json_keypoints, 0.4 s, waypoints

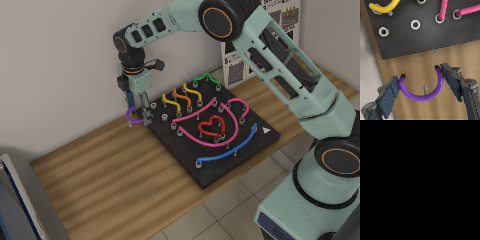R 597 117 876, 0 1 -100, -100 7 0, 79. Base. Camera -51 547 1695, 48 -46 -75, -69 -72 0
{"arm": {"points": [597.1, 116.2, 995.8, 646.5, 113.4, 875.9, 548.2, 120.6, 875.7]}, "base": [0.0, 0.0, 0.000]}

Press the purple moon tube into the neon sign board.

{"arm": {"points": [607.6, 50.6, 994.0, 654.1, 45.5, 874.2, 562.0, 56.8, 873.9]}, "base": [0.1, 0.0, 0.000]}
